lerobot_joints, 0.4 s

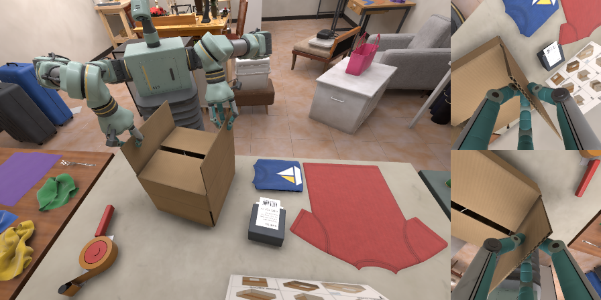R joints 115 16 -105 59 -98 123 -57, 564 -104 1132, -15 9 -98, -54 -84 0, 1, tips 0 -9 146, 4 5 146, -8 6 144. L joints 111 36 -89 93 -128 115 77, 579 197 1131, 32 4 -95, 49 85 20, 1, tips 0 11 147, 6 -4 146, -6 -5 146. Torso joints 352. Base. Camera 1108 90 1561, -69 13 -71, 25 96 -7
{"right_j1.pos": 115.4, "right_j2.pos": 15.7, "right_j3.pos": -104.8, "right_j4.pos": 58.7, "right_j5.pos": -98.3, "right_j6.pos": 123.0, "right_j7.pos": -57.3, "right_grip.pos": 1, "right_thumb_x.pos": 0.0, "right_thumb_y.pos": -9.1, "right_thumb_z.pos": 146.5, "right_index_x.pos": 3.9, "right_index_y.pos": 5.5, "right_index_z.pos": 145.5, "right_middle_x.pos": -8.3, "right_middle_y.pos": 5.9, "right_middle_z.pos": 144.0, "left_j1.pos": 111.0, "left_j2.pos": 35.7, "left_j3.pos": -88.9, "left_j4.pos": 92.9, "left_j5.pos": -127.7, "left_j6.pos": 115.0, "left_j7.pos": 77.3, "left_grip.pos": 1, "left_thumb_x.pos": 0.0, "left_thumb_y.pos": 10.9, "left_thumb_z.pos": 146.8, "left_index_x.pos": 5.5, "left_index_y.pos": -4.4, "left_index_z.pos": 145.6, "left_middle_x.pos": -5.8, "left_middle_y.pos": -4.6, "left_middle_z.pos": 145.8, "t1.pos": 352.3, "forward.pos": 0.0, "left.pos": 0.0, "turn_left.pos": 0.0}

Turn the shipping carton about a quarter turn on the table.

{"right_j1.pos": 115.4, "right_j2.pos": 15.6, "right_j3.pos": -104.8, "right_j4.pos": 58.6, "right_j5.pos": -98.3, "right_j6.pos": 123.0, "right_j7.pos": -57.3, "right_grip.pos": 5, "right_thumb_x.pos": 0.0, "right_thumb_y.pos": -12.9, "right_thumb_z.pos": 146.9, "right_index_x.pos": 7.3, "right_index_y.pos": 7.0, "right_index_z.pos": 145.9, "right_middle_x.pos": -10.6, "right_middle_y.pos": 7.2, "right_middle_z.pos": 144.3, "left_j1.pos": 110.9, "left_j2.pos": 35.8, "left_j3.pos": -88.9, "left_j4.pos": 93.0, "left_j5.pos": -127.8, "left_j6.pos": 114.9, "left_j7.pos": 77.4, "left_grip.pos": 67, "left_thumb_x.pos": 0.0, "left_thumb_y.pos": 59.7, "left_thumb_z.pos": 146.9, "left_index_x.pos": 50.3, "left_index_y.pos": -28.9, "left_index_z.pos": 147.5, "left_middle_x.pos": -50.2, "left_middle_y.pos": -28.9, "left_middle_z.pos": 147.8, "t1.pos": 352.2, "forward.pos": 0.0, "left.pos": 0.0, "turn_left.pos": 0.0}
